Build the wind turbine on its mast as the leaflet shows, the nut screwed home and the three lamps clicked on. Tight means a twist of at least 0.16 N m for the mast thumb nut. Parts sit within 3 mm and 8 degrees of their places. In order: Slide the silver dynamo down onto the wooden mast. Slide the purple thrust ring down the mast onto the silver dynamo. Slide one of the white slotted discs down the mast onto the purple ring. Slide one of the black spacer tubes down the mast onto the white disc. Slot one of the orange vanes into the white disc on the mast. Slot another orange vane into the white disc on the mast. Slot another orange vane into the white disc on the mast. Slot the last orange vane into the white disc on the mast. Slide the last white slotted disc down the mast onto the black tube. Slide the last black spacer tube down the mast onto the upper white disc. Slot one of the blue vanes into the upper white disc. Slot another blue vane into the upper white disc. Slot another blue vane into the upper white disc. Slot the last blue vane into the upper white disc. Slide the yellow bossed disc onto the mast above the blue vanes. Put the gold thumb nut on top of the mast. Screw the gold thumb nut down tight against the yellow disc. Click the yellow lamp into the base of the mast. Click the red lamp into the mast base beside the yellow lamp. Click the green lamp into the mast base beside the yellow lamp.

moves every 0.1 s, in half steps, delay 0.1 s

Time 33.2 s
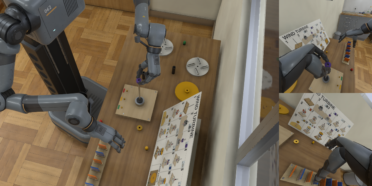C560 R466796362502600500591498458096t517487622i529606623m506607625r482607621e356760395 L501776426444581483457489590007t517471623i525439624m506455563r486457557e496750542

L498502502
L496502501
hold
L498500498
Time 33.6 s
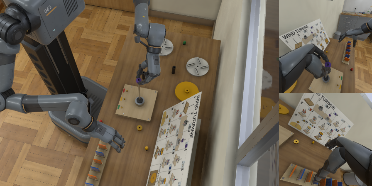C560 R466796362502600500591498458096t517487622i529606623m506607625r482607621e356760395 L501776426444581483457489590007t517471623i525439624m506455563r486457557e496750542

L499500496
L502500498
L502500498
L502504500
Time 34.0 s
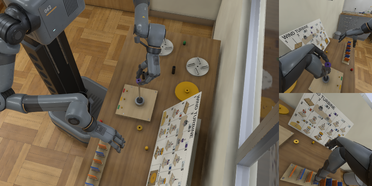C560 R466796362502600500591498458096t517487622i529606623m506607625r482607621e356760395 L501777426444581483457489590007t517471623i525439624m506455563r486457557e496750542

L500508502
hold
hold
hold
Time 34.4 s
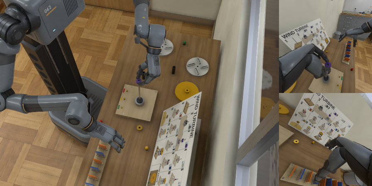C560 R466796362502600500591498458096t517487622i529606623m506607625r482607621e356760395 L501778426444581483457489590008t518471623i525439624m506455563r486457557e496750542

L500518502
L500538502
L498554500
L500564498
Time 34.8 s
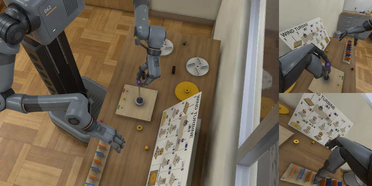C560 R465796362502600500591498458096t517487622i529606623m506607625r482607621e356760395 L501783426444581484457489590008t518471623i525439624m506455563r486457557e494752542

L500576500
L498588502
L498596502
L501596504
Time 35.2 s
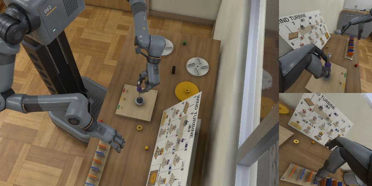C560 R466796362502600500591498458096t517487622i529606623m506607625r482607621e356760395 L501800426444581484458489590008t518471623i525439624m506455563r486457557e490757541

L501584504
L501566504
L500546502
L500530502t503487497i499514495
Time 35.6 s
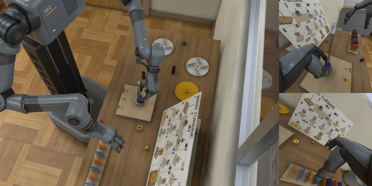C560 R466796362502600500591498458096t517487622i529606623m506607625r482607621e356760395 L501817426444581483458489590007t518471622i525439624m506455563r486457557e487760539

L500516500t501496499i500505498
Lt500501500i500499500
Lt500501500i500499500
Lt500501500i500499500
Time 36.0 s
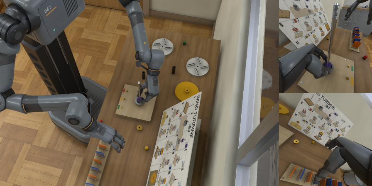C560 R466796362502600500591498458096t517487622i529606623m506607625r482607621e356760395 L501820426444581483457489590010t517473623i525437624m506455563r486457557e486761538

L500500500t500502500i500498500
Lt500506500i500494500m500500502r500501501
Lt500507500i501491500m500501505r500501505
Lt500505501m500500506r500503507
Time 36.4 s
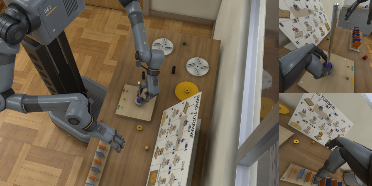C560 R466796362502600500591498458096t517487622i529606623m506607625r482607621e356760395 L501820426444581483457489590016t517477623i525433624m506455564r487458557e486761538

Lm500500506r500502507
L505490503i500499501m500500506r500501505
L514474508m500501505
L530464521500502500500
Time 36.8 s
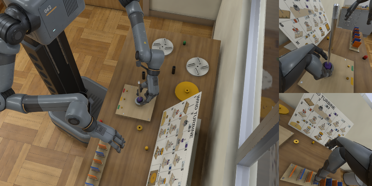C560 R466796362502600500591498458096t517487622i529606623m506607625r482607621e356760395 L502818427444581483457489590022t517480624i526427625m506456573r487460566e487760539

L548462536502504498500
L559472562502508491500e525464542
L556488587503512483500e518462560
L551500604502516479500
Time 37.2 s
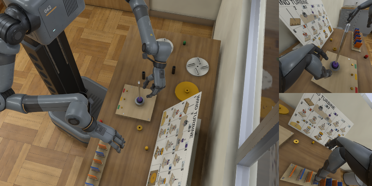C560 R466796362502600500591498458096t517487622i529606623m506607625r482607621e356760395 L513812437447584487460490591022t517480624i526427625m506456575r487460566e491753548

L545502607502518479500
L545502605504518479500
L547504605504516477500
L549504605502516477500
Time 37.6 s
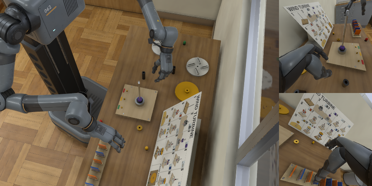C560 R466796362502600500591498458096t517487622i529606623m506607625r482607621e356760395 L524812460461592494471494595022t517480624i526427625m506456575r487460566e491745562

L547504605500516480500
L545506605500516480500
L543508606500516478500
L543508606500516478500
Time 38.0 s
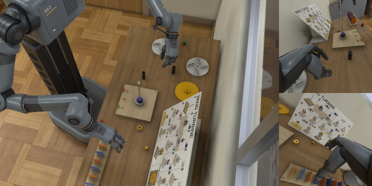C560 R466796362502600500591498458096t517487622i529606623m506607625r482607621e356760395 L535813482476597497482498598022t517480624i526427625m506456575r487460566e487738574

L543506608500514478500
L542506602498514480500
L538506592499512482500
L533506573499510486500
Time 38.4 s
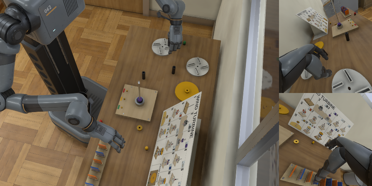C560 R466796362502600500591498458096t517487622i529606623m506607625r482607621e356760395 L544814504492600497492502600022t517480624i526427625m506456575r487460566e483733581

L523504553500508490500
L512504528499504494500
L504502511
hold
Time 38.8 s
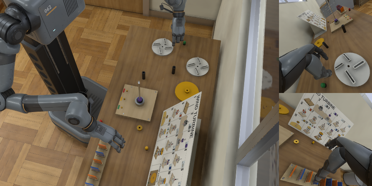C560 R466796362502600500591498458096t517487622i529606623m506607625r482607621e356760395 L549815514499600496497504600022t517480624i526427625m506456575r487460566e481733582

hold
hold
Lt500502500i500497500m500500501
Lt499509501i501489501m500498513
Lt499520501i502479501m500486534
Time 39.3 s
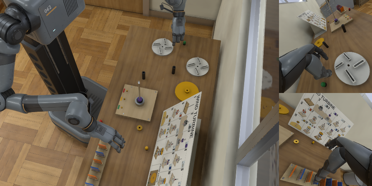C560 R466796362502600500591498458096t517487622i529606623m506607625r482607621e356760395 L549815514499600497497503600024t517481624i526426625m506456576r487460566e481733582

Lt500525499i503473498m500456545
Lt501523497i502481498m500446533
Li501489498m500454514
Li500495498m500476501
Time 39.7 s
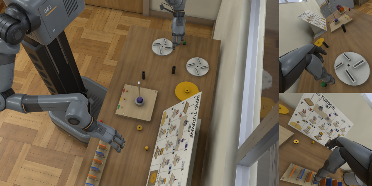C560 R466796362502600500591498458096t517487622i529606623m506607625r482607621e356760395 L549815514499600497497503600089t517509623i529397624m506409624r487460566e481733582

Lm500490499
Li500501500m500499500
L498506500t500495501i500505500m500507500e504496499
L496514499t500489502i499509500m500513500
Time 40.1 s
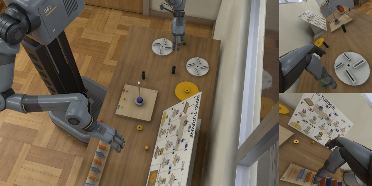C560 R466796362502600500591498458096t517487622i529606623m506607625r482607621e356760395 L549815514499600496497503600096t517513622i529399625m506395625r487460566e481733582

L493518497t500489501i499510499m500512500
L491520498t500488500i499510499m500512500
L492520500t499489500i499511500m500512500
L492520500t499488500i499513500m500512500
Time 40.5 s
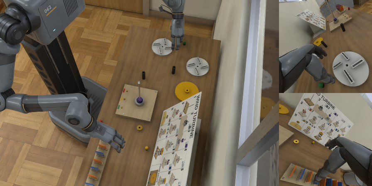C560 R466796362502600500591498458096t517487622i529606623m506607625r482607621e356760395 L548819514499600497497503600069t517498624i527412624m506411624r487460566e481734582

L491518498t500487500i499512500m500512500
L487516498t500489500i499512500m500512500
L485514499t500490500i499511500m500512500
L484512499t500491500i500505500m500505500
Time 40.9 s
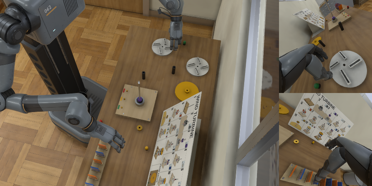C560 R466796362502600500591498458096t517487622i529606623m506607625r482607621e356760395 L545823513498600497497503600039t517483624i526428625m506427625r487460566e480736582

L485512499t500491500i500504500m500505500
L487516498t501493499i500505499m500505499
L493518497t500499500i500502500m500502500
L498518498t500498500i500501500m500501500
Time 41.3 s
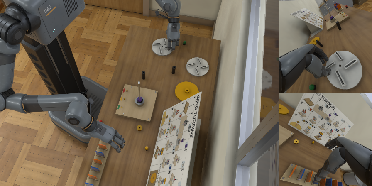C560 R466796362502600500591498458096t517487622i529606623m506607625r482607621e356760395 L542826513499600497497503600022t517473623i525435624m506434624r487460566e479738582

L500512498t501487497i500506499m500506498r500500498
L500506500t500499500i500499500m500499500r500500501
Lm500498501r500500501
hold
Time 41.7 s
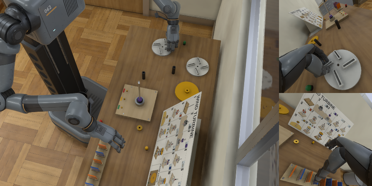C560 R466796362502600500591498458096t517487622i529606623m506607625r482607621e356760395 L542828513499600496496503600015t517468622i525436624m506436624r487460566e479739581

Lt499500501i500503500m500503500
Lt500497501m500505500
Lt500496500i500504500m500505500
Lt500495500i500504500m500505500
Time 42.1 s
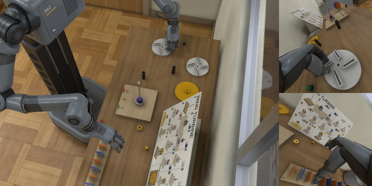C560 R465796362502600500591498458096t517487622i529606623m506607625r482607621e356760395 L542828513499600497496503600015t517469624i525437624m506438625r487460567e479738581

Lt500495500i500504500m500505500
Lt500495500i500504500m500505500
Lt500494500i500505500m500500499
Lt500497499i500501500m500502499
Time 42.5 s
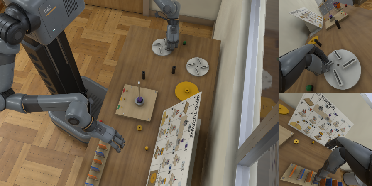C560 R465796362502600500591498458096t517487622i529606623m506607625r482607621e356760395 L542828513499600497497503600008t517466624i525441625m506442625r487460567e479738581

Lt501484494i500506497m500508496r500500498
Lt503472487i499512494m500515493r500500497
Lt505466483i499516493m500518491r500500497
L500498500r500500497
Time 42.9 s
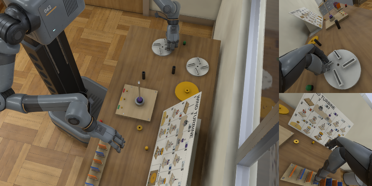C560 R466796362502600500591498458096t517487622i529606623m506607625r482607621e356760395 L542828513499600497497503600005t517463623i525442624m506442625r487460564e479739581

L500486500t505468484i499516493r500500497
L500472498r500500497
L496454491r500500497
L490438478500502500500
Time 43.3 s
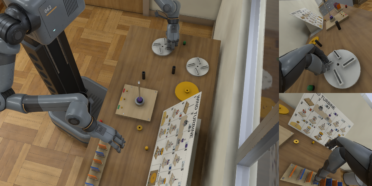C560 R466796362502600500591498458096t517487622i529606623m506607625r482607621e356760395 L542824513499600497496503600004t517463623i525441624m506442625r487460561e479735583

L484426462500504500500r500499497
L479418447500506500500e516454509
L480406437500506500500
L477400435500508502500r500499499
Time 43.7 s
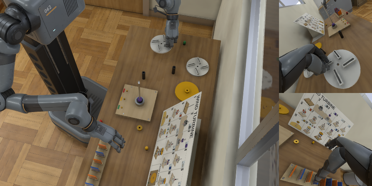C560 R466796362502600500591498458096t517487622i529606623m506607625r482607621e356761395 L539808503499600497500503600004t517463623i525441624m506442625r487459557e481725585

L475402436500508502500
L473406436500506500500
L477408433500506500500
L478410427498508502500
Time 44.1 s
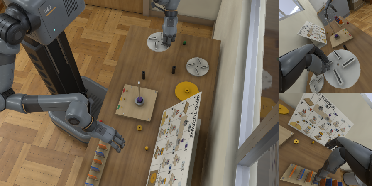C560 R466796362502600500591498458096t517487622i529606623m506607625r482607621e356760395 L533787489499600497505503600004t517463623i525441624m506442625r487458557e486719584

L473420416498508502500
L468434408500510502500
L464446401500510500500
L461458395498510500500
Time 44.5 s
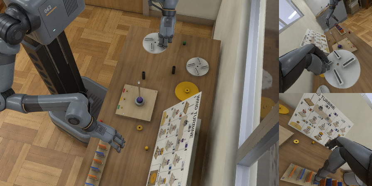C560 R466796362502600500591498458096t517487622i529606623m506607625r482607621e356761395 L527771471498600498512503599004t517463623i525441624m506443625r487458557e494723574

L456474390498510500500
L456486388500512500500
L458494388500512500500
L461498385498510500500
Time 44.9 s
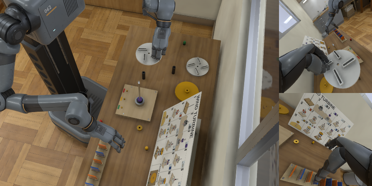C560 R466796362502600500591498458096t517487622i529606623m506607625r482607621e356761395 L518766447498600498520502598004t517463623i525442624m506443625r487458557e503731554

L462496391498510500500
L464494401500510500500
L469498416500508500500
L478504437498506500500
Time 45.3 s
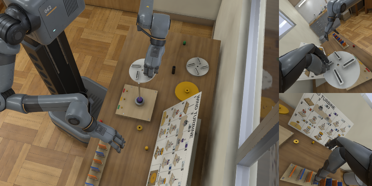C560 R466796362502600500591498458096t517487622i529606623m506607625r482607621e356761395 L510765424497600499527502596004t517463623i525442624m506443625r487458557e507735533

L487516466
L495524487
L500518498
hold
